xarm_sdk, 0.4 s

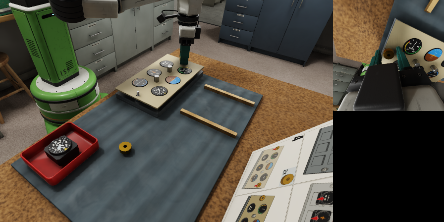R 750 -17 63, 0 0 -100, 48 -88 0, 44. Camera 1037 -670 421, -35 66 -66, 87 50 4
arm.set_servo_cartesian([749.8, -16.9, 62.9, 179.9, 0.1, 28.4])
arm.set_gripper_position(401)

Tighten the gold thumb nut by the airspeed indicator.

arm.set_servo_cartesian([749.7, -17.3, 62.8, 179.9, 0.1, 79.4])
